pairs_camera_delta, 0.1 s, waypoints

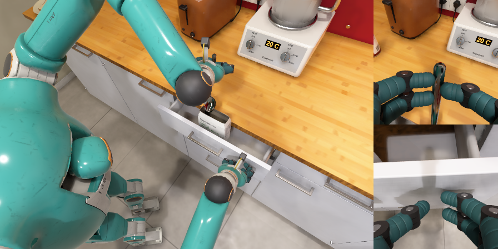R 187 145 764, 45 -9 89, 81 46 -37, 13, tips 0 -16 146, 12 14 147, -12 15 147. L 76 -175 633, 27 -44 86, 96 14 -23, 5, tips 0 13 129, 12 -9 130, -12 -9 130. Camera 1586, -11 -50 -86

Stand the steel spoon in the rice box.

R: position x=+1 y=-1 z=+0 rotation rx=+0.1 ry=+0.0 rz=-0.1 grip=+2 thumb thumb_x=+0 thumb_y=+0 thumb_z=+0 index index_x=+0 index_y=+6 index_z=+2 middle middle_x=+0 middle_y=+0 middle_z=+0 | L: position x=+16 y=+13 z=-11 rotation rx=+10.2 ry=+9.5 rz=+10.4 grip=-5 thumb thumb_x=+0 thumb_y=-3 thumb_z=-1 index index_x=+0 index_y=+1 index_z=+1 middle middle_x=+0 middle_y=+2 middle_z=-1
